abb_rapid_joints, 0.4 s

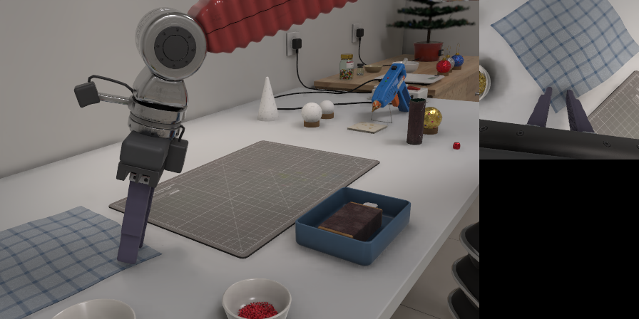R joints -9 71 36 -5 57 17, 872 119 16, 28 -3 -96, -10 -99 0, 30. Camera 770 669 314, -9 -94 -32, -99 11 -5
MoveAbsJ [-9.3,71.0,36.3,-4.9,56.7,17.3], vmax, fine, tool0;
g_MoveTo 30.3;

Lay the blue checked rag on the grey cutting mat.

MoveAbsJ [-9.3,71.2,37.0,-5.1,55.8,17.5], vmax, fine, tool0;
g_MoveTo 20.3;
